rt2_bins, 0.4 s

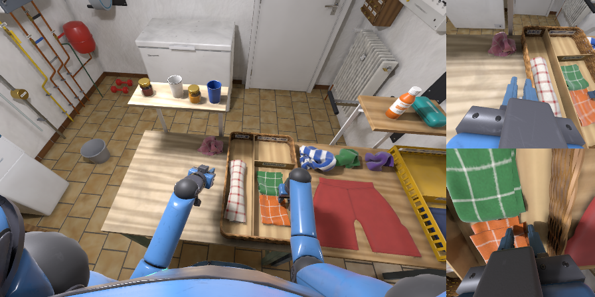R 466 -244 42, 0 0 -100, 7 -100 0, 32. L 504 106 188, 72 -19 -67, -26 -97 0, 17. Base. Head 6 54. Camera 103 7 917, 58 6 -81, 10 -99 0

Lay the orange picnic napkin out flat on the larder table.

0 127 129 123 128 128 121 149 128 128 128 128 128 128 209 128 128 128 128 128
